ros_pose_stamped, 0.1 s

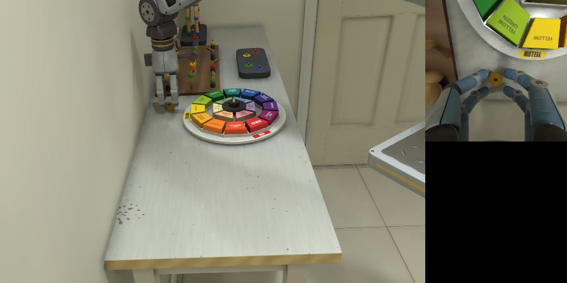R 962 220 36, 0 0 -100, -87 50 0, 26, tips 18 -21 147, 18 21 147, -18 21 146, -18 -21 146. Base. Camera 14 685 550, 71 -45 -54, -56 -83 -5
pose: {position: {x: 0.9623, y: 0.2199, z: 0.0358}, orientation: {x: -0.502, y: 0.865, z: 0.001, w: 0.001}}
gripper: {position: 0.0257}
thumb: {thumb_x: 0.0184, thumb_y: -0.0208, thumb_z: 0.1468}
index: {index_x: 0.0184, index_y: 0.0209, index_z: 0.1466}
middle: {middle_x: -0.0184, middle_y: 0.0207, middle_z: 0.1464}
ring: {ring_x: -0.0184, ring_y: -0.0208, ring_z: 0.1464}
base: {forward: 0.0000, left: 0.0000, turn_left: 0.000}

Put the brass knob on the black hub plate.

pose: {position: {x: 0.9626, y: 0.2202, z: 0.0359}, orientation: {x: -0.505, y: 0.863, z: 0.000, w: 0.001}}
thumb: {thumb_x: 0.0184, thumb_y: -0.0209, thumb_z: 0.1468}
index: {index_x: 0.0184, index_y: 0.0216, index_z: 0.1463}
middle: {middle_x: -0.0184, middle_y: 0.0210, middle_z: 0.1465}
ring: {ring_x: -0.0184, ring_y: -0.0210, ring_z: 0.1463}
